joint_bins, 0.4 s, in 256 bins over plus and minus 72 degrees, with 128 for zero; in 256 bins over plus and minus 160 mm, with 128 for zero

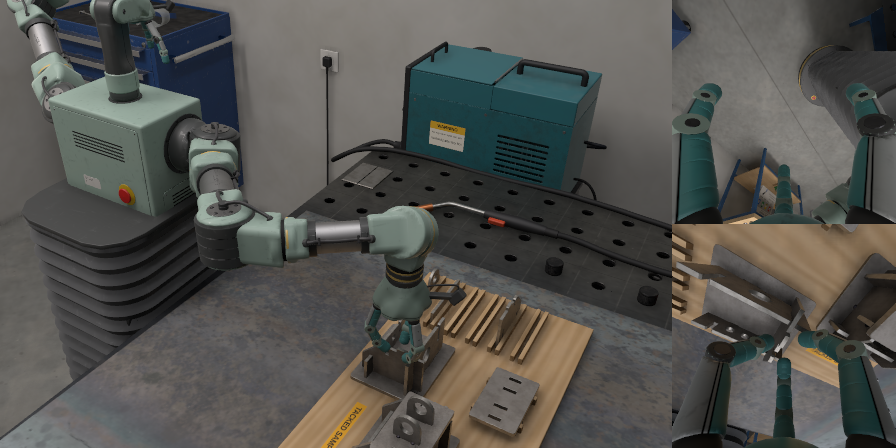R joints 83 141 -83 85 -121 114 -91, -86 -710 112, 2 2 -100, -100 4 -2, 30, tips 0 -21 146, 24 13 146, -18 11 146. L joints 137 56 -97 112 -106 139 -82, 347 289 330, 0 0 -100, 0 -100 0, 142, tips 0 82 147, 71 -41 147, -71 -41 147. Torso joints 324. Base. Camera -881 -1075 911, 72 44 -54, 53 -85 0

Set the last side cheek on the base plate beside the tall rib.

122 114 141 118 121 140 162 50 128 128 128 122 126 127 128 128 128 127 128 128 129 128 127 129 255 128 128 128 128 128 128 128 128 128 130 128 128 128
